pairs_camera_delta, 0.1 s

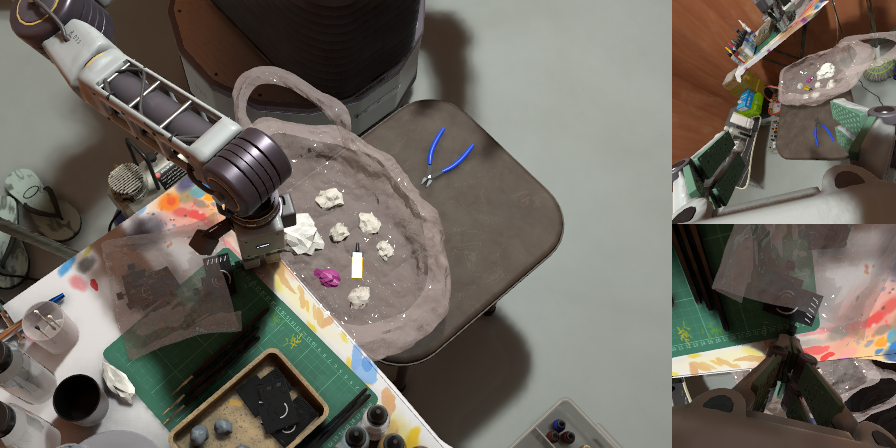R -102 40 1073, -2 42 91, -29 -87 40, 0. L 241 -395 1190, -23 96 13, -78 -27 57, 112. Camera 1698, 1 -41 -91

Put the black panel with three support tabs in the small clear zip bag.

R: position x=-16 y=+4 z=-2 rotation rx=+0.0 ry=+0.0 rz=+0.1 | L: rotation rx=-0.1 ry=+0.0 rz=+0.0
